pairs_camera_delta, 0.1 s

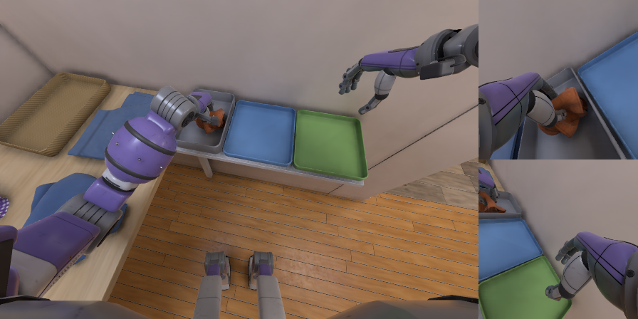R 278 -147 412, 0 45 89, -34 -84 43, 55, tips 15 12 124, 21 82 125, 4 82 125, -13 83 122. L -105 -138 577, 2 34 94, -12 94 -33, 10, tips 20 -42 122, 20 -68 125, 4 -66 124, -12 -61 121. Base. Head 0 63. Camera 1303, 0 -45 -89

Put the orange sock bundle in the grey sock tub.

R: position x=+0 y=+0 z=+0 grip=-1 thumb thumb_x=+0 thumb_y=+0 thumb_z=+0 middle middle_x=+0 middle_y=+1 middle_z=+0 | L: position x=-2 y=+10 z=+4 rotation rx=-0.9 ry=-0.5 rz=+0.2 grip=-10 thumb thumb_x=-2 thumb_y=-20 thumb_z=-10 index index_x=+1 index_y=+15 index_z=-4 middle middle_x=+0 middle_y=+5 middle_z=-2 ring ring_x=+0 ring_y=+0 ring_z=-1 | base forward=+0 left=+0 turn_left=+0.0
